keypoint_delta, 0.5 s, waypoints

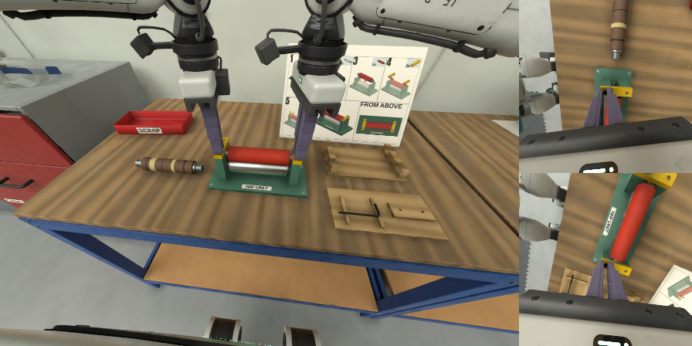R 91 248 310, 0 100 0, -8 0 100, 9. L -99 249 331, 1 100 0, -10 0 100, 9. Base. Head 6 46. Camera 374, 0 72 70, 100 0 0

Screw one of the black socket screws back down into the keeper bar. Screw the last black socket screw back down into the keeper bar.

R499501500482500517520500482 L500501499519499482480499516 B500500500
